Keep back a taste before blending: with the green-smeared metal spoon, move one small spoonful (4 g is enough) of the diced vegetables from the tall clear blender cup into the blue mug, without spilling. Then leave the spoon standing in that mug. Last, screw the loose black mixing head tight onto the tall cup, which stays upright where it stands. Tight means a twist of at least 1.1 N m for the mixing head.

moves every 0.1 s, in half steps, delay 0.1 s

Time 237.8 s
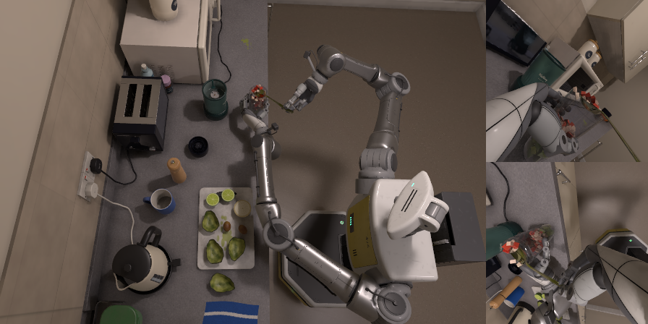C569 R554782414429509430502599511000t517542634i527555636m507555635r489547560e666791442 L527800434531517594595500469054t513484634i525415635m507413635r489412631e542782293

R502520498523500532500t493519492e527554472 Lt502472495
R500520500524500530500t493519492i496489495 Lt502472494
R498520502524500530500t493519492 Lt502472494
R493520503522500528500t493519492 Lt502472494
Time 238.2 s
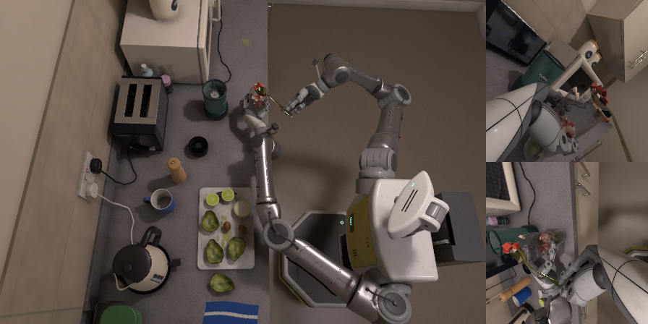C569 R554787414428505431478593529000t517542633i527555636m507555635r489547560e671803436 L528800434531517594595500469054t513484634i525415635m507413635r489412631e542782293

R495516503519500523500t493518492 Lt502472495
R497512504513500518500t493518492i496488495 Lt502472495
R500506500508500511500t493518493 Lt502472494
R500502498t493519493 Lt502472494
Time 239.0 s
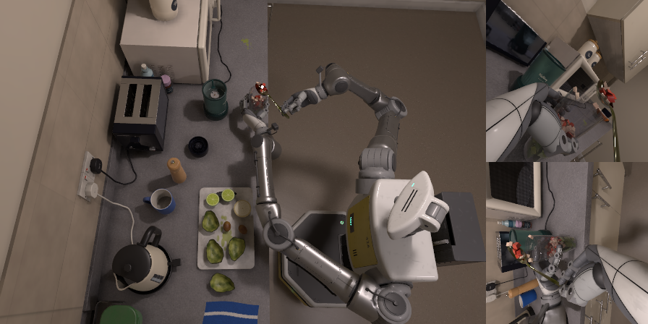C569 R552791415428501431461582542000t517542633i526555636m507555635r489547560e672815430 L527800434531517594595500469054t513484634i525415635m507413635r489412631e542782293

Rt493519492 Lt502472494
Rt493519492 Lt502472494
R500496500t493518492 Lt502472495
Rt493518492 Lt502472495
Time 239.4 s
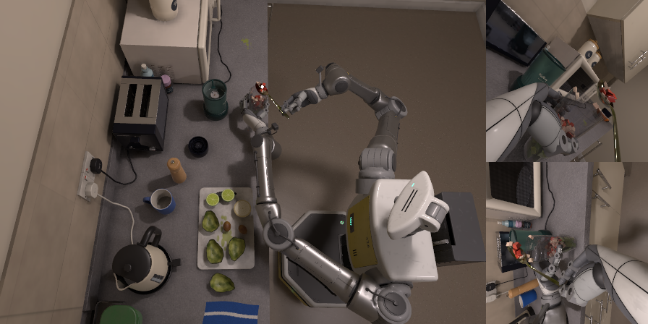C569 R552791416428501431461582542000t517542633i527556636m507555635r489547560e672815430 L527800434531517594595500469054t513484634i525415635m507413635r489412631e542782293

Rt493519493 Lt502472494
R503498496t493519493 Lt502472494
Rt493519493 Lt502472494
Rt493519492 Lt502472495
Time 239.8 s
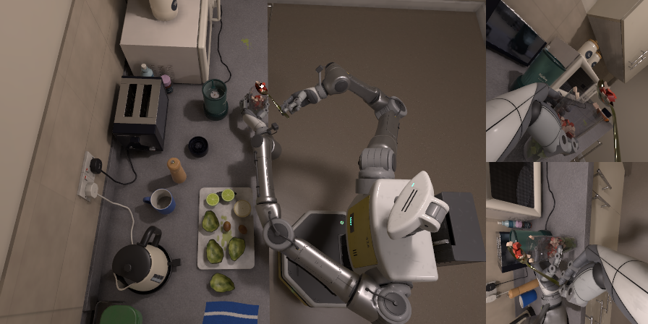C569 R552791416428501431461582542000t517542633i526555636m507555635r489547560e672815430 L527800434531517594595500469054t513484634i525415635m507413635r489412631e542782293

Rt493519492 Lt502472495
Rt493519492 Lt502472495
Rt493518493 Lt502472494
Rt493518493 Lt502472494
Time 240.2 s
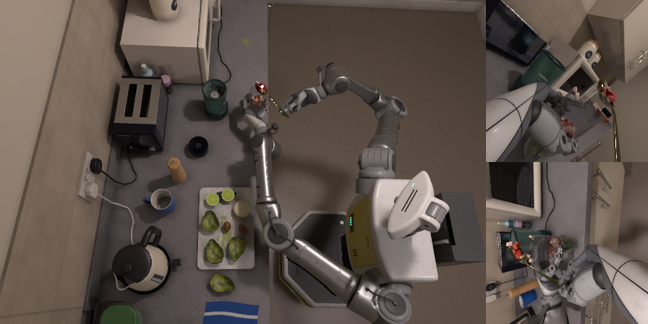C569 R552791416428501431461582542000t517542633i527556636m507555635r489547560e672815430 L527800434531517594595500469054t513484634i525415635m507413635r489412631e542782293

Rt493518493 Lt502472494
Rt493519492 Lt502472495
Rt493519492 Lt502472495
Rt493519492 Lt502472494
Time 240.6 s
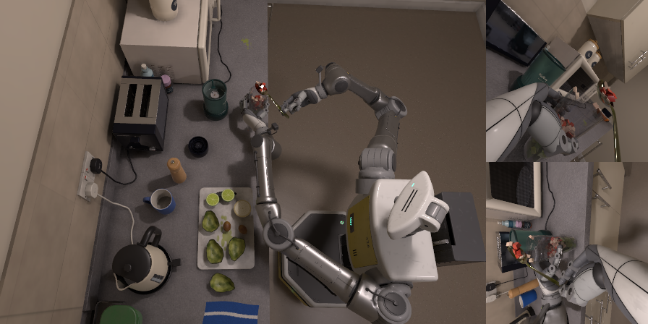C569 R552791416428501431461582542000t517542633i526555636m507555635r489547560e672815430 L527800434531517594595500469054t513484634i525415635m507413635r489412631e542782293

Rt493518493 Lt502472494
Rt493518493 Lt502472494
Rt493518493 Lt502472495
Rt493519493 Lt502472495
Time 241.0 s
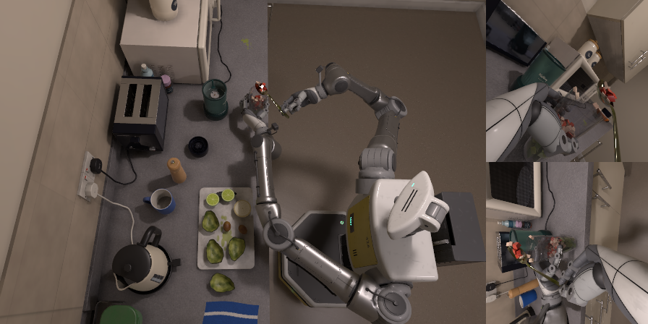C569 R552791416428501431461582542000t517542633i526556636m507555635r489547560e672815430 L527800434531517594595500469054t513484634i525415635m507413635r489412631e542782293

Rt493519493 Lt502472494
Rt493519492 Lt502472494
Rt493519492 Lt502472494
Rt493519492i496487495 Lt502472495
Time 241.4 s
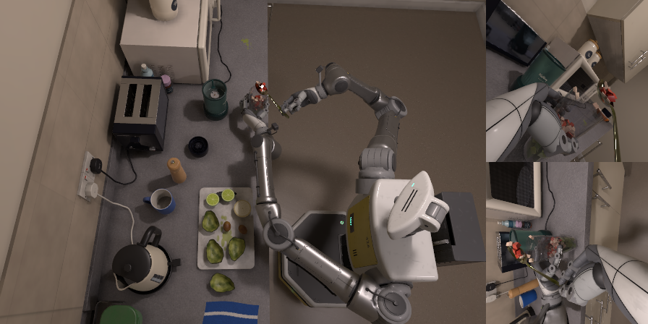C569 R552791416428501431461582542000t517542634i526556636m507555635r489547560e672815430 L527800434531517594595500469054t513484634i525415635m507413635r489412631e542782293

Rt493518493 Lt502472495
Rt493518493 Lt502472494
Rt493519493i496488495 Lt502472494
Rt493519492 Lt502472494
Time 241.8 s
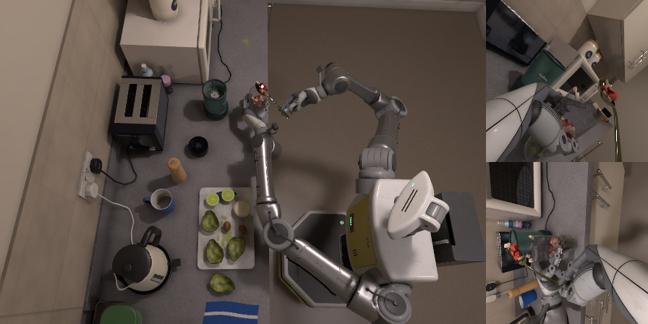C569 R552791416428501431461582542000t517542634i527555636m507555635r489547560e672815430 L527800434531517594595500469054t513484634i525415635m507413635r489412631e542782293

Rt493519492 Lt502472495
Rt493519492 Lt502472495
Rt493519492 Lt502472494
Rt493519492 Lt502472494
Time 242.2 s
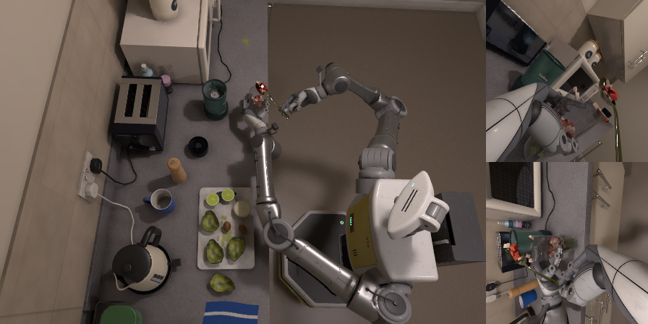C569 R552791416428501431461582542000t517542634i527555636m507555635r489547560e672815430 L527800434531517594595500469054t513484634i525415635m507413635r489412631e542782293

Rt493519493 Lt502472494
Rt493519493 Lt502472495
Rt493519493 Lt502472495
Rt493519492 Lt502472494
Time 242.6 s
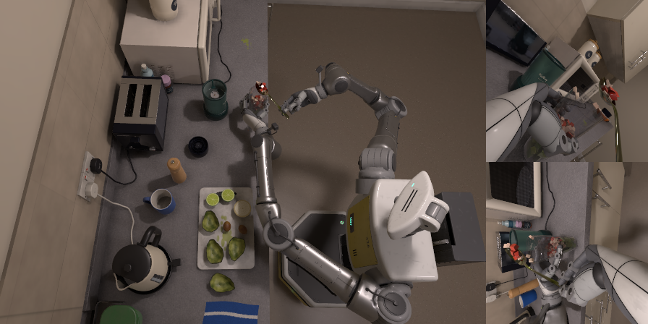C569 R552791416428501431461582542000t517542634i527555636m507555635r489547560e672815430 L527800434531517594595500469054t513484634i525415635m507413635r489412631e542782293

Rt493519492 Lt502472494
Rt493519492m500494497 Lt502472494
Rt493519492 Lt502472495
Rt493519492 Lt502472495
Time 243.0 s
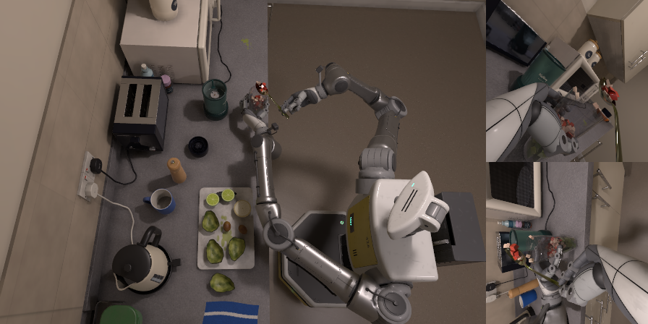C569 R552791416428501431461582542000t517542634i527555636m507555635r489547560e672815430 L527800434531517594595500469053t513483634i525415635m507413635r489412631e542782293

Rt493519492 Lt502472494
Rt493519493 Lt502472494
Rt493519493m499495498 Lt502472494
Rt493519493 Lt502472495
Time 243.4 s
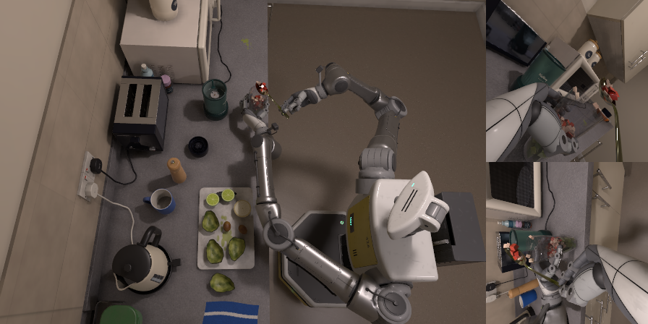C569 R552791416428501431461582542000t517542633i527555636m508555635r489547560e672815430 L527800434531517594595500469053t513483634i525415635m507413635r489412631e542782293

Rt493519492 Lt502472495
Rt493519492m499494496 Lt502472494
Rt493519492 Lt502472494
Rt493519493m499494497 Lt502472494
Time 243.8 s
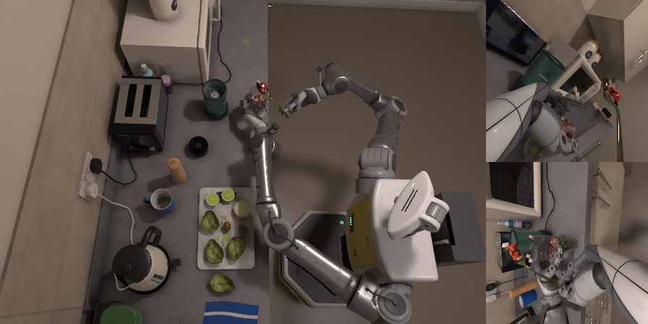C569 R552791416428501431461582542000t517542634i527555636m507555635r489547560e672815430 L528800434531517594595500469054t513484634i525415635m507413635r489412631e542782293

Rt493519492 Lt502472495
Rt493519492 Lt502472495
Rt493519493 Lt502472494
Rt493519493 Lt502472494
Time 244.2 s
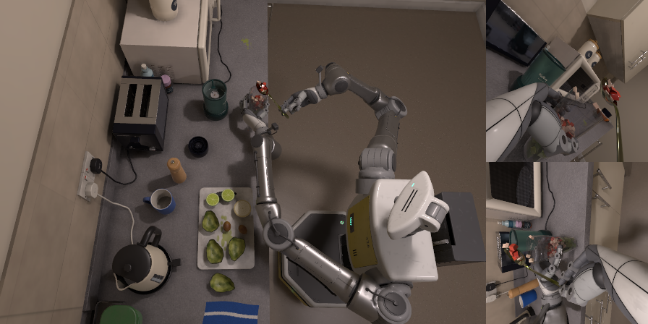C569 R552791416428501431461582542000t517542634i527555636m507555635r489547560e672815430 L528800434531517594595500469054t513484634i525415635m507413635r489412631e542782293

Rt493519493 Lt502472494
Rt493519492 Lt502472495
Rt493519492 Lt502472495
Rt493519492 Lt502472494
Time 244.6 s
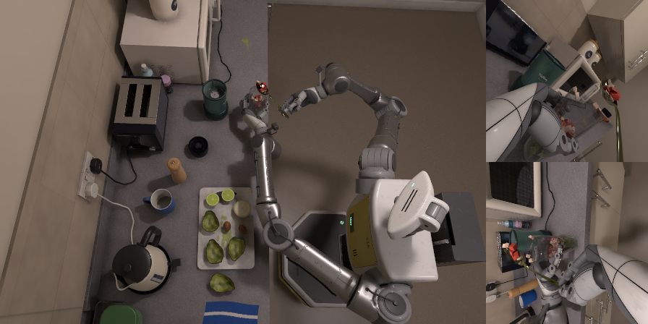C569 R552791416428501431461582542000t517542634i527555636m507555635r489547560e672815430 L527800434531517594595500469053t513483634i525415635m507413635r489412631e542782293

Rt493519492 Lt502472494
Rt493519492i495488494 Lt502472494
Rt493519492 Lt502472495
Rt493519492i496487494 Lt502472495
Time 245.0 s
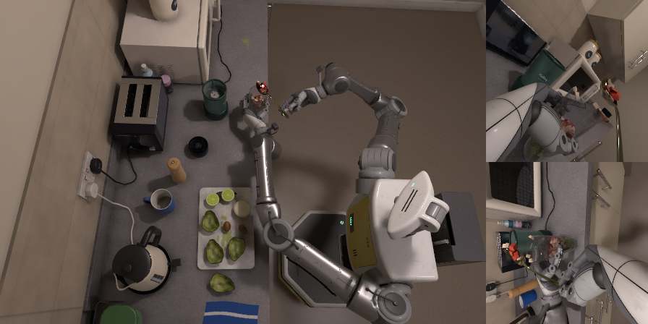C569 R552791416428501431461582542000t517542634i526555636m507555635r489547560e672815430 L527800434531517594595500469053t513483634i525415635m507413635r489412631e542782293

Rt493518493i497486494 Lt502472494
Rt493518493 Lt502472494
Rt493518493 Lt502472494
Rt493519493i496487495 Lt502472495
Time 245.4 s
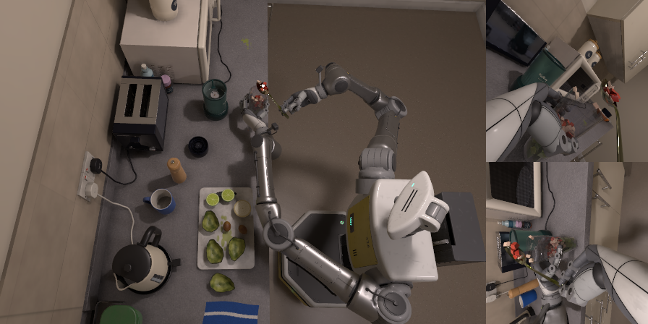C569 R552791416428501431461582542000t517542634i527555635m507555635r489547560e672815430 L527800434531517594595500469053t513483634i525415635m507413635r489412631e542782293

Rt493519493 Lt502472495
Rt493519493i495488495 Lt502472494
Rt493520492i495489495 Lt502472494
Rt493520492m499493496 Lt502472494
